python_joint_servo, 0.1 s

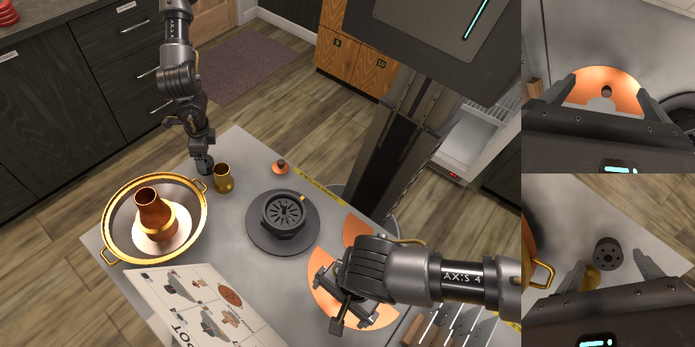R joints 73 41 -117 91 -52 -14 -2, 460 -337 55, 0 0 -100, -64 -77 0, 86. L joints 70 26 -109 88 -62 -17 -23, 478 208 65, 0 0 -100, 10 -100 0, 110. Torso joints 865. Base. Camera 732 226 809, -39 -44 -81, -75 66 1
right.servo_j([1.266, 0.713, -2.040, 1.584, -0.904, -0.237, -0.031])
right.gripper.move(0.086)
left.servo_j([1.229, 0.449, -1.903, 1.533, -1.078, -0.290, -0.410])
left.gripper.move(0.110)
torso.move(0.865)
base.move(0.000, 0.000, 0.000)

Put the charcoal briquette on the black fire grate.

right.servo_j([1.226, 0.694, -2.043, 1.532, -0.867, -0.239, -0.060])
left.servo_j([1.229, 0.449, -1.903, 1.534, -1.078, -0.290, -0.410])
base.move(0.000, 0.000, 0.001)
